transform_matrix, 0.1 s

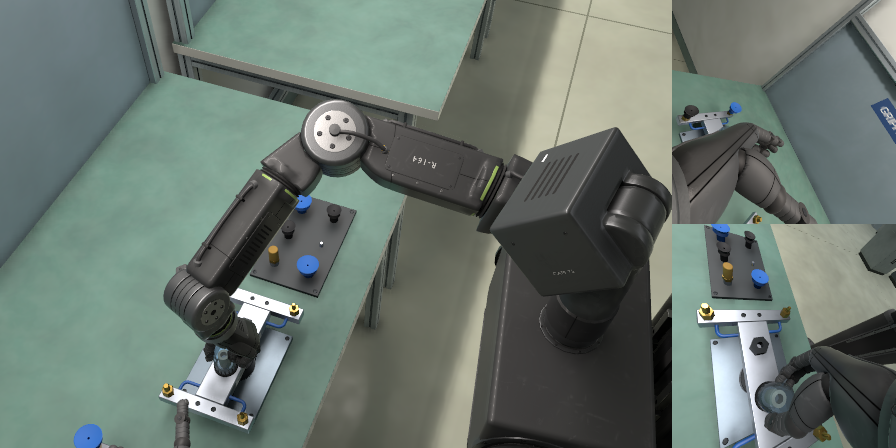R 508 -34 922, 35 20 -92, -79 -47 -40, 34, tips 11 15 104, 21 61 105, 6 62 105, -8 34 51, -18 33 46. L 501 180 1135, 63 -77 -6, -69 -60 41, 81, tips 13 10 103, 18 -89 104, 3 -89 105, -11 -90 102, -24 -88 86. Base. Camera 219 430 1942, 14 -59 -79, -97 -24 1
right matrix: 0.508 -0.787 0.350 0.508 -0.861 -0.468 0.199 -0.034 0.007 -0.402 -0.916 0.922; gripper: 0.034; thumb: 0.011 0.015 0.104; index: 0.021 0.061 0.105; middle: 0.006 0.062 0.105; ring: -0.008 0.034 0.051; little: -0.018 0.033 0.046
left matrix: 0.351 -0.691 0.632 0.501 0.219 -0.596 -0.773 0.180 0.910 0.410 -0.057 1.135; gripper: 0.081; thumb: 0.013 0.010 0.103; index: 0.018 -0.089 0.104; middle: 0.003 -0.089 0.105; ring: -0.011 -0.090 0.102; little: -0.024 -0.088 0.086
base: 0.000 0.000 0.000

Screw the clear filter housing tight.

right matrix: -0.129 -0.905 0.405 0.508 -0.992 0.118 -0.053 -0.033 0.000 -0.409 -0.913 0.922; gripper: 0.019; thumb: 0.016 0.039 0.098; index: 0.019 0.050 0.103; middle: 0.005 0.050 0.101; ring: -0.008 0.034 0.049; little: -0.018 0.033 0.044
left matrix: 0.349 -0.692 0.632 0.501 0.218 -0.596 -0.773 0.180 0.911 0.408 -0.057 1.135
